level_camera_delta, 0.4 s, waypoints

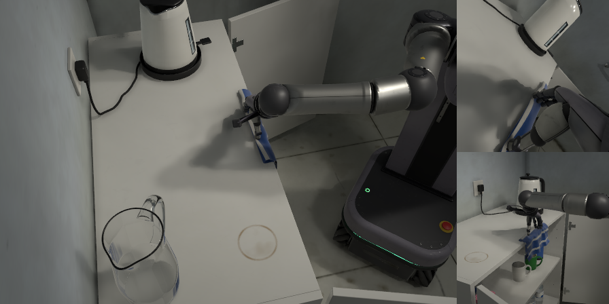R 53 842 772, -1 100 2, -25 -2 97, 81, tips 13 -7 103, 18 89 104, 3 90 105, -11 90 103. Camera 1654, -1 78 63, 100 1 0

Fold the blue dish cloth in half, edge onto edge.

R416505485497499513500t500501500m500498501r500500500
